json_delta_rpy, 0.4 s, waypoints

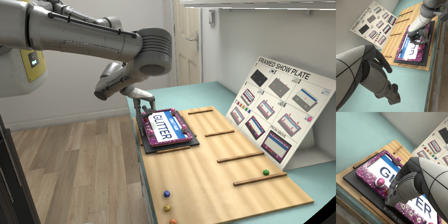R 452 149 58, 0 1 -100, 98 18 0, 0, tips 19 45 123, 19 59 124, 6 46 80, -11 44 71. L 431 387 211, 0 0 -100, -71 71 0, 18, tips 16 -27 122, 17 -75 124, 7 -47 80, -11 -43 72. Base. Camera 364 -862 500, 17 91 -39, 98 -21 -7

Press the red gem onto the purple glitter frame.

{"right": {"position": {"x": -0.9, "y": -0.9, "z": -11.4}, "rotation": {"roll": -0.1, "pitch": 0.1, "yaw": 0.0}, "thumb": {"thumb_x": -0.1, "thumb_y": 4.6, "thumb_z": -1.9}, "index": {"index_x": 0.9, "index_y": -5.6, "index_z": -2.4}, "middle": {"middle_x": 0.1, "middle_y": 0.5, "middle_z": -4.3}, "ring": {"ring_x": 0.0, "ring_y": 0.0, "ring_z": -3.2}}, "left": {"position": {"x": -0.3, "y": -0.1, "z": 0.1}, "thumb": {"thumb_x": -0.4, "thumb_y": -0.2, "thumb_z": -0.1}, "index": {"index_x": -0.8, "index_y": 0.3, "index_z": -0.4}, "middle": {"middle_x": -0.1, "middle_y": -0.1, "middle_z": 0.6}, "ring": {"ring_x": 0.0, "ring_y": 0.0, "ring_z": 0.1}}, "base": {"forward": -0.1, "left": -0.1, "turn_left": 0.0}}
